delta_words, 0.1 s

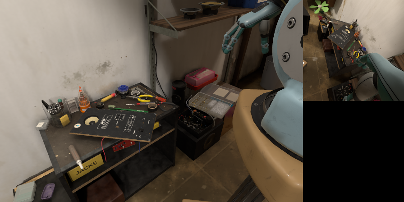R 297 212 575, 0 100 0, -99 0 12, 96, tips 15 -12 123, 21 106 124, 4 106 125, -13 107 122, -28 104 102. Camera 498, -2 57 82, 100 4 0

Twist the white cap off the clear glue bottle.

R right 0m500498500
